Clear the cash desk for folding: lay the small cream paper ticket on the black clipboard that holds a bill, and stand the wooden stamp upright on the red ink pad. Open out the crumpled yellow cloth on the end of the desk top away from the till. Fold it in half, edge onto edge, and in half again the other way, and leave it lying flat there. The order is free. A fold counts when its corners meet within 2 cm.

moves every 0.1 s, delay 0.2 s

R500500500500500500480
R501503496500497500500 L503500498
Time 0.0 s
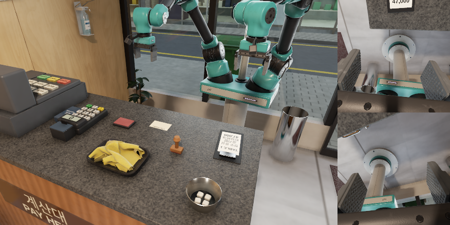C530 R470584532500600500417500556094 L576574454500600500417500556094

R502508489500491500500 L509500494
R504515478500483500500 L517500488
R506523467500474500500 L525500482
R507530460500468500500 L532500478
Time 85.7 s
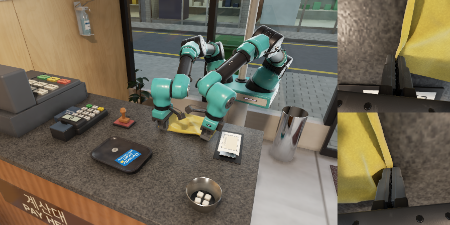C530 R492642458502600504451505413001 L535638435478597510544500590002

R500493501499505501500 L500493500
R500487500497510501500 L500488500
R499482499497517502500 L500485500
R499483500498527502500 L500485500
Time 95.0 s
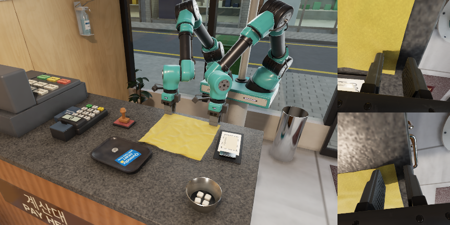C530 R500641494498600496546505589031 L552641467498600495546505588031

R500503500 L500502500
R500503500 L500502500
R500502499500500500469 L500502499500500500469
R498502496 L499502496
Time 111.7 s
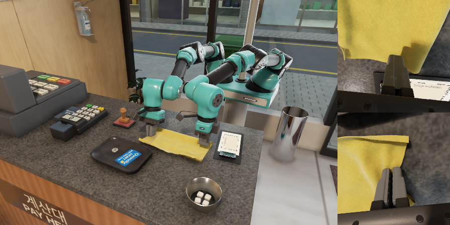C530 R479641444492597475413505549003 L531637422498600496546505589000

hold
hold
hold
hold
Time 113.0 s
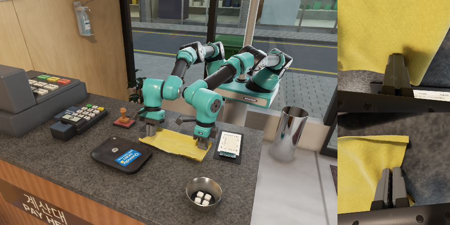C530 R479641444492597475413505549003 L531642423498600496547505588000

L502501504
L502501504
L502501504
L501501502
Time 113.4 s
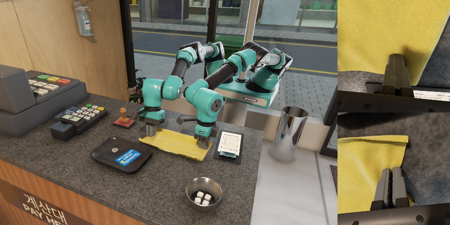C530 R479641444492597475413505549003 L532642425498600496547505588000

hold
hold
L500495499
L499489498499500501500
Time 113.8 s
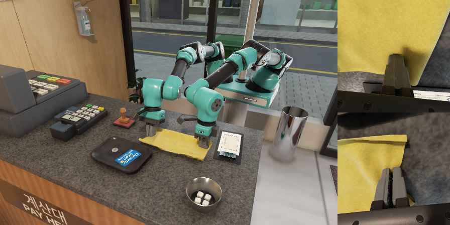C530 R479641444492597475413505549003 L533642425498600496547505588000

L497484494497500502500
L494483489493499503500
L491487481488498506500
L487491475484498508500
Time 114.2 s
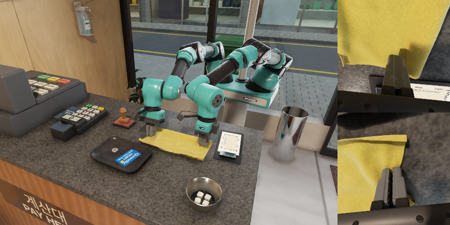C530 R479641444492597475413505549003 L532637423496600493547509588000

L486494471482498509500
L486495471482498509500
L487499471485498507500
L487503473488498506500
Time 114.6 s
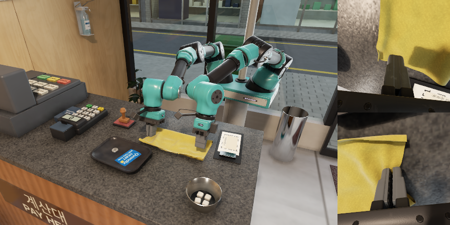C530 R479641444492597475413505549003 L526633412485594469542534584000

L491508479492499504500
L494512485495499502500
L497514492
L499513498499500501500
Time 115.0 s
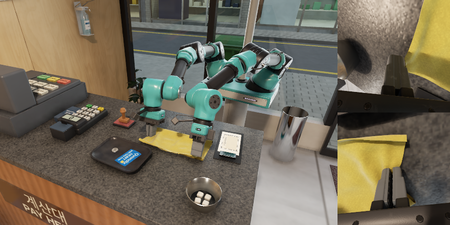C530 R479641444492597475413505549003 L522635403479587455537549579000

L501507503
L503503507
L504500508
L504500509
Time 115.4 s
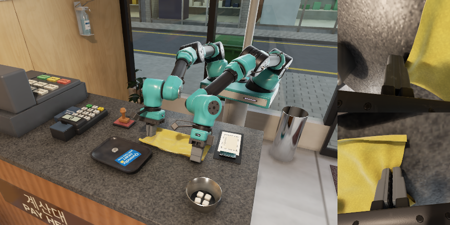C530 R479641444492597475413505549003 L522639402478586454536551578000

L504500509
L504500509
L503500507
L502501505
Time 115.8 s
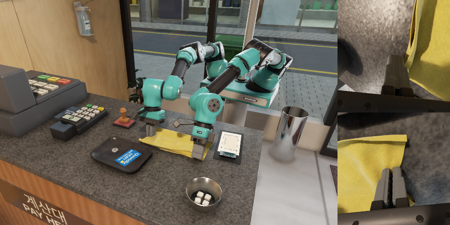C530 R479641444492597475413505549003 L523639406478586454536551578000

L501500503
hold
hold
hold
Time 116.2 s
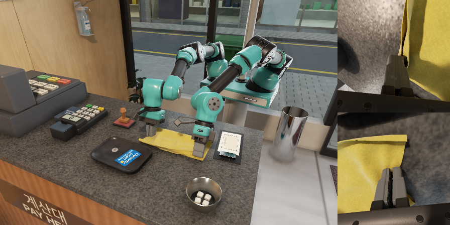C530 R479641444492597475413505549003 L524639408478586454536551578000

L499498497
L498495494501499501500
L497487495502495503500
L498480496502490505540
L498480500504483508540
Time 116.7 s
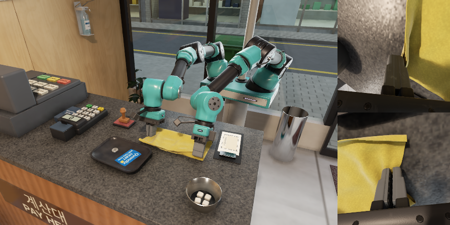C530 R479641444492597475413505549003 L524638407478586455535550579000

L499487504506477511540
L499493508507473514540
L499498510507469516540
L499500511508468516500
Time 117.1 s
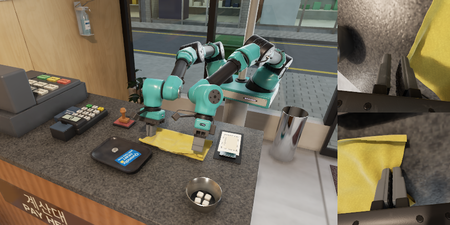C530 R479641444492597475413505549003 L523631407479587455515549586012

L499500511508469516500
L499500511508469516500
L498501512508469516500
L498500511508469516500
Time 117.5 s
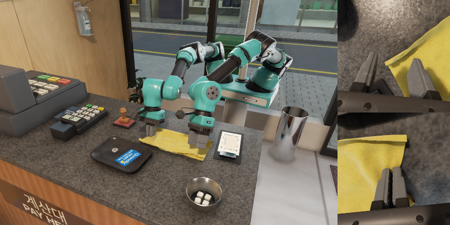C530 R479641444492597475413505549003 L523630411479587455458534584053

L499500510508469515500
L500500509507474513500
L499500507505482510500
L499500503503490505500
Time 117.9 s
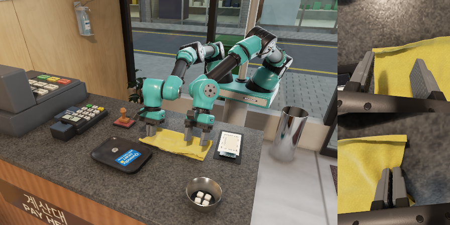C530 R479641444492597475413505549003 L522630416480587456418510557057

hold
L500500500500500500500
hold
L500500499
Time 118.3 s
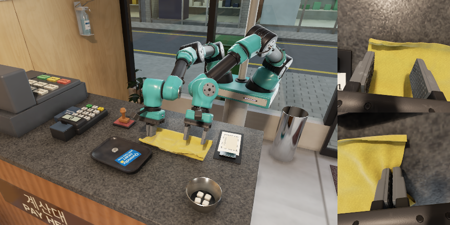C530 R479641444492597475413505549003 L522630418480588456409500542057

L497502493
L494503485499500501500
L491505479
L491506476498500501500
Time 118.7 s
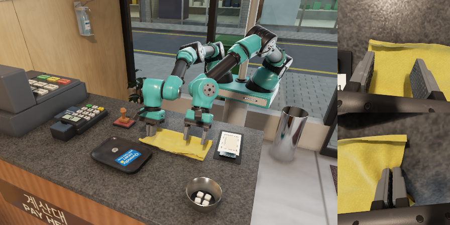C530 R479641444492597475413505549003 L521630417480588456409500542057

L493510482
L496512489
L497513494
L498512495
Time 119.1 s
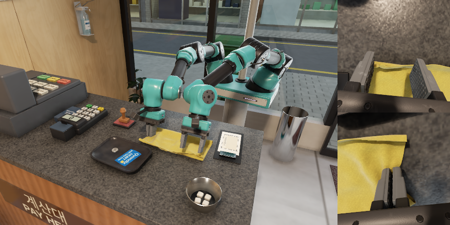C530 R479641444492597475413505549003 L518633408479587455409500542057

L498510497
L498509498
L499506499
L500503500
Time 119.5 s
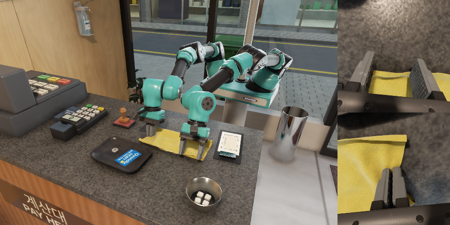C530 R479641444492597475413505549003 L517638406479586455409500542057

hold
L500497500
L500488501
L501481503
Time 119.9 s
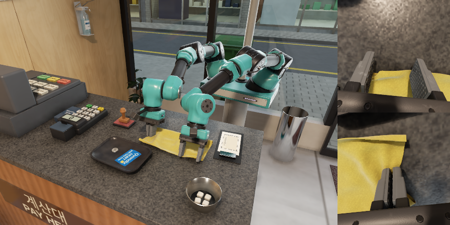C530 R479641444492597475413505549003 L517640406478586454409500542057

L505479511
L510482520
L511486523
L509492519
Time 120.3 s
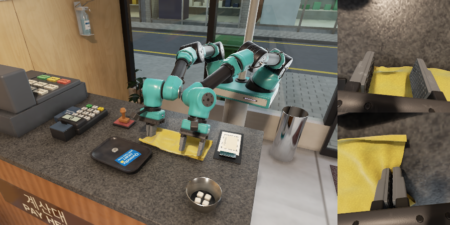C530 R479641444492597475413505549003 L517634407478586454409500542057

L505496511
hold
hold
hold
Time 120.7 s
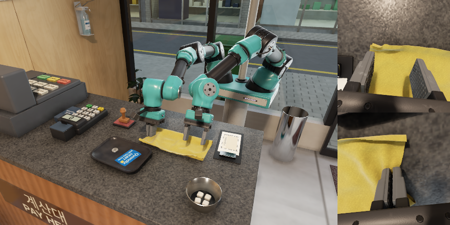C530 R479641444492597475413505549003 L521629416479586454409500542057

hold
hold
L499500499
hold
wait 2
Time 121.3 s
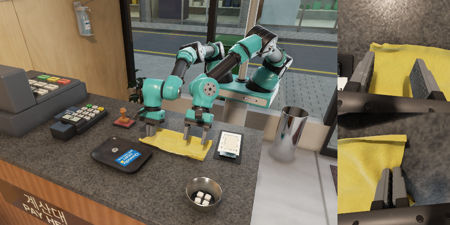C530 R479641444492597475413505549003 L521629416479586454409500542057

R505495498500500502500 L512494500
R510485496499500504500 L525488500
R517472492498501506500 L538479500
R521466490499502506500 L546477502501502499538
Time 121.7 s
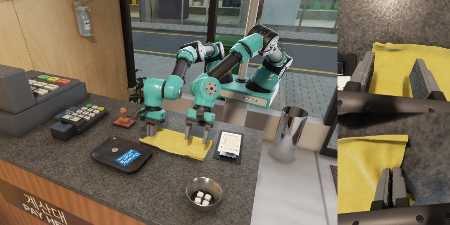C530 R481639444490596475413504549003 L525627416478586454409500542057

R527465488498502507500 L552476504503507497500
R530469487498501508500 L555479505504513494500
R533475486498501508500 L554482506506519491500
R534482485499502507500 L553486506508523489500
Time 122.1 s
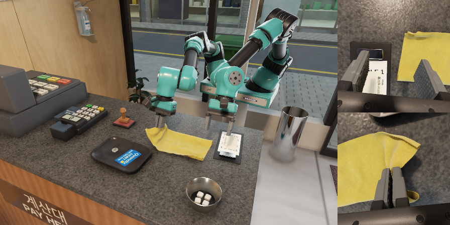C530 R490625439480594473414497551003 L545618417478588458413501549075

R536489484498502507500 L553486507508525489500
R541496483498501508500 L557485508509527488500
R540504483498501508500 L557485508509527488500
R539513483498502508500 L558485508509527488500
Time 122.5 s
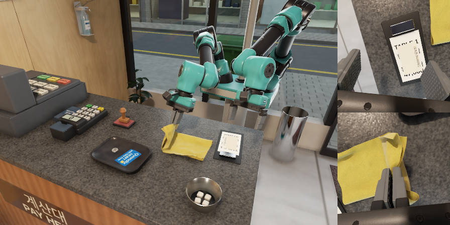C530 R504619433471591472416489553003 L566612419480594472432507573094

R536520484498502508500 L558484508509528487500
R532526486498501507500 L556485507509527488500
R528531488499500505500 L550487505507523490500
R522533491499500503500 L537490504506517492500
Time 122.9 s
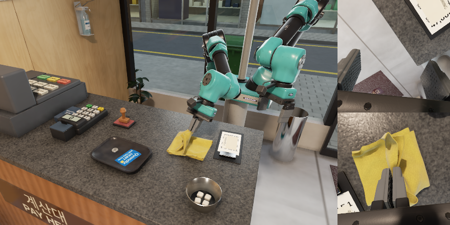C530 R522624425458586470419480556003 L594604423491599492472505596094

R513526495 L520495503504510495500
R507517498 L507498501
R502507499 L501500500500501499500
hold
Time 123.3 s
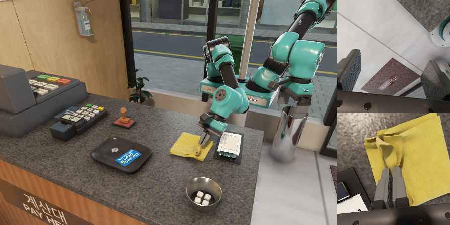C530 R530637422455583469420477556003 L607600424499600500494500600094

hold
hold
R500500499500500499519
R502499499499500498500
R504499498498500497500
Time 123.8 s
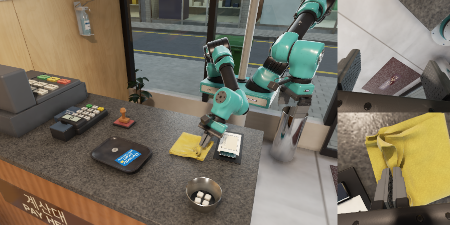C530 R531638422455584469420478556003 L607600424500600500494500600094

R505499497498500496500
R506499495497500494500
R508498494496500492500
R509497492495500491500
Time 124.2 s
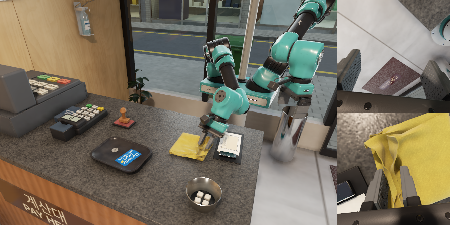C530 R532638421458585467419482556022 L607600424500600500494500600094

R509495490495500490500
R506488494497500492500
R502480499498500496500
R496478505499500498500
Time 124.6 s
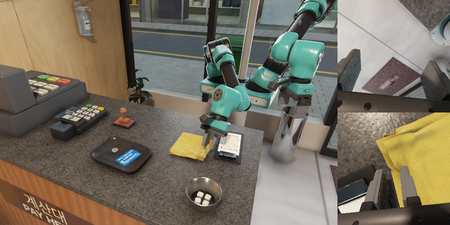C530 R536636417470587461418497557022 L607600424500600500494500600094

R491482511499500498500
R485486518499500497500
R482492521499500497500
R484495519499500498500
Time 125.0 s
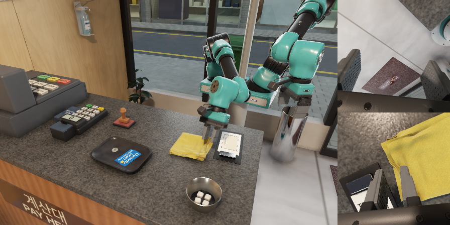C530 R535628419474587459418502557022 L607600424500600500494500600094

R490497513499500498500
R495499507
hold
hold
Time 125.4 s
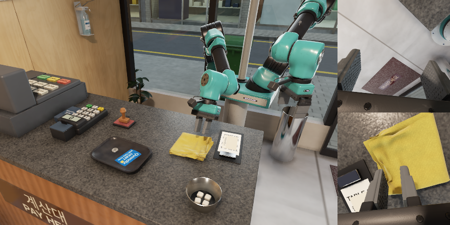C530 R529625426477587458418506557022 L607600424500600500494500600094

hold
R493495509 L488504501500502500460
R486488520 L475509503500505500460
R478482532 L461514504500508500460
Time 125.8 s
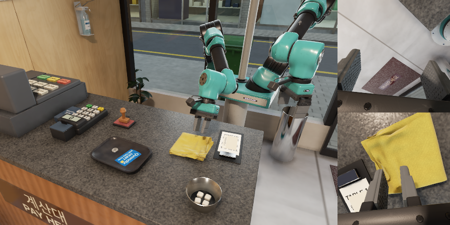C530 R528625428477588457418507557022 L607601424500600500494500600094

R475480540501500499540 L453518505500510500460
R471481547506498498540 L448519506500511500460
R473484551510496496540 L448519506500511500460
R474488552512496495540 L448519506500510500460
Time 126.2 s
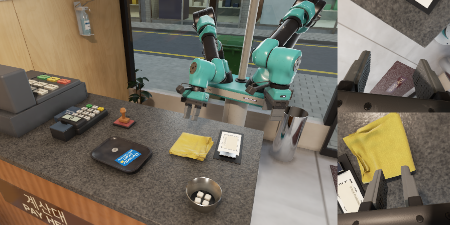C530 R518618443478588458418507557029 L589607426500600500507500600063

R474488554514495494540 L447519506500510500460
R474489554515495494540 L448519505500511500460
R474488554515495494533 L448519505500511501500
R474489553515495494500 L450519505500510501500
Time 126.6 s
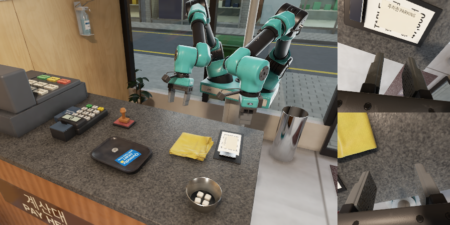C530 R507612466487596474415503552065 L566615429501600500523499597027

R474488553515495494500 L452520506499510500500
R478490544513496495500 L459523505499510500500
R484492533510497496500 L469525503500508500500
R492497517 L480526502500506500500
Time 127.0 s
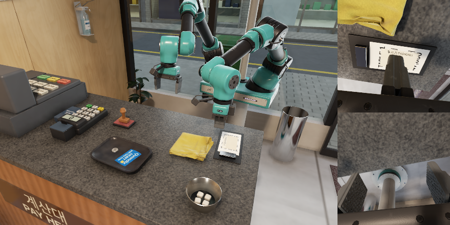C530 R496607489497600493411500546094 L545624431501600500538500592000

R497499506502499499500 L488524501500504501500
L496520499500502501500
L501519499
L503515499
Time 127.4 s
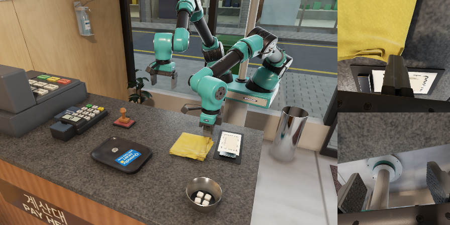C530 R493605495500600500410500544094 L537634432500600500546500589000

L503513499
L502510499
L501507499
L500505500
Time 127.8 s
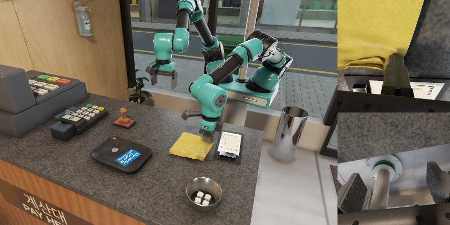C530 R493605495500600500410500544094 L538641432500600500546500589000

L500502500
L500497500
L500492499
L499482497499500500500
